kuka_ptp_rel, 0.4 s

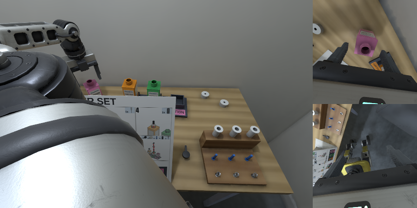R joints 123 51 -81 126 -52 104 -98, 276 -170 404, 0 0 -100, 0 -100 0, 110. L joints 90 120 -104 94 -91 75 -118, 161 632 133, 0 1 -100, 100 -4 0, 84. Torso joints 484. Base. Head 52 49. Camera 89 61 534, 41 52 -75, 78 -62 0

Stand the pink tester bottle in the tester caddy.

L: PTP_REL {A1 -0.08, A2 -0.54, A3 -1.90, A4 -0.55, A5 0.07, A6 -1.98, A7 0.00}
